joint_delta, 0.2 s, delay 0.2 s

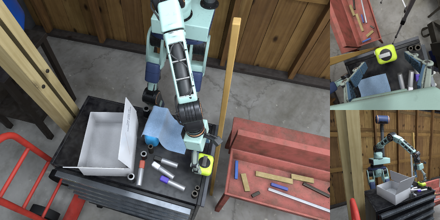R joints -6 62 20 73 -6 43 -68, 614 256 86, 1 25 -97, 100 -5 0, 124. Torso joints 405. Camera 1037 235 984, -54 -16 -82, -27 96 -1

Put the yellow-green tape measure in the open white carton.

R481562491466493464506500
